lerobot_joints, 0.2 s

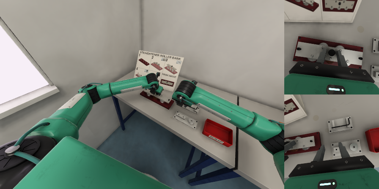R joints 72 23 -77 105 -133 101 90, 615 -55 109, 45 -12 -88, -27 -96 0, 47. L joints 66 33 -71 94 -129 74 43, 713 130 59, 48 -13 -87, -27 -96 0, 36. Torso joints 643. Base. Camera 133 31 579, 68 27 -68, 37 -93 0
{"right_j1.pos": 72.4, "right_j2.pos": 22.6, "right_j3.pos": -76.5, "right_j4.pos": 105.5, "right_j5.pos": -132.9, "right_j6.pos": 101.3, "right_j7.pos": 89.6, "right_grip.pos": 43, "left_j1.pos": 66.4, "left_j2.pos": 33.2, "left_j3.pos": -71.5, "left_j4.pos": 93.8, "left_j5.pos": -129.4, "left_j6.pos": 73.7, "left_j7.pos": 42.7, "left_grip.pos": 33, "t1.pos": 642.5, "forward.pos": 0.0, "left.pos": 0.0, "turn_left.pos": 0.0}

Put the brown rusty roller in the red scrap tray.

{"right_j1.pos": 72.4, "right_j2.pos": 22.5, "right_j3.pos": -76.5, "right_j4.pos": 105.4, "right_j5.pos": -133.0, "right_j6.pos": 101.4, "right_j7.pos": 89.7, "right_grip.pos": 43, "left_j1.pos": 66.4, "left_j2.pos": 33.2, "left_j3.pos": -71.5, "left_j4.pos": 93.8, "left_j5.pos": -129.4, "left_j6.pos": 73.7, "left_j7.pos": 42.7, "left_grip.pos": 33, "t1.pos": 642.4, "forward.pos": 0.0, "left.pos": 0.1, "turn_left.pos": 0.0}
